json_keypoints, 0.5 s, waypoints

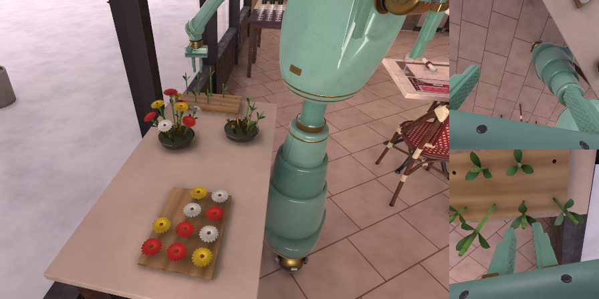R 281 -562 983, 0 0 -100, 84 -53 0, 22. L 312 386 1394, 0 0 -100, 0 -100 0, 110. Base. Camera 817 686 1551, -38 -68 -63, -87 49 0
{"right": {"points": [281.6, -562.4, 1103.2, 263.5, -551.3, 983.3, 298.9, -573.7, 983.2]}, "left": {"points": [312.7, 386.0, 1513.9, 312.4, 321.0, 1393.8, 312.3, 451.0, 1393.9]}, "base": [0.0, 0.0, 0.000]}

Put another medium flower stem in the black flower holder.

{"right": {"points": [281.4, -561.6, 1093.2, 263.4, -550.6, 973.3, 298.8, -573.1, 973.2]}, "left": {"points": [312.5, 386.0, 1513.8, 312.3, 321.1, 1393.8, 312.1, 451.1, 1393.9]}}
